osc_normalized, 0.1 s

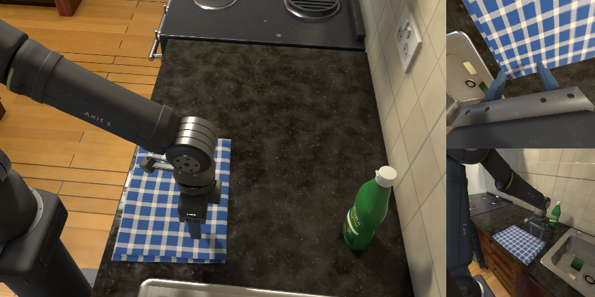R -13 -469 75, 1 0 -100, 100 1 1, 66. Camera -416 -554 790, 63 6 -77, 10 -100 1

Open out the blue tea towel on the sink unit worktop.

[-0.077, -0.050, -0.025, 0.002, 0.008, 0.001, 0.49]
